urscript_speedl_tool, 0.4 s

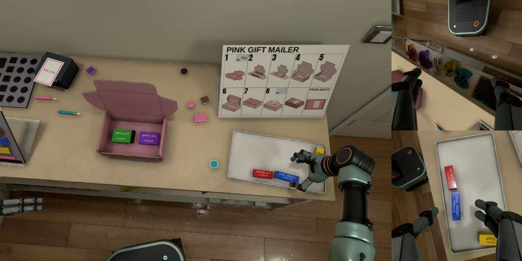R 337 905 184, -31 95 8, 27 0 96, 68, tips 0 -43 146, 12 42 147, -12 42 146. L -560 915 64, 46 89 8, -87 46 -15, 126, tips 0 75 145, 12 -74 147, -12 -74 147. Base. Camera 1004, 0 94 34, 100 0 0

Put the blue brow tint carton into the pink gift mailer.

speedl(in_tool([-0.046, -0.013, 0.139, -0.02, 0.01, -0.01]), a=5) # right
rq_move(155) # right
set_thumb([0.000, 0.012, -0.001]) # right
set_index([0.000, -0.011, 0.000]) # right
set_middle([0.000, -0.011, 0.000]) # right
speedl(in_tool([0.000, 0.000, 0.000, 0.00, 0.00, 0.00]), a=5) # left
rq_move(0) # left
set_thumb([0.000, 0.000, 0.000]) # left
set_index([0.000, 0.000, 0.000]) # left
set_middle([0.000, 0.000, 0.000]) # left
set_base([0.000, 0.000, 0.000])
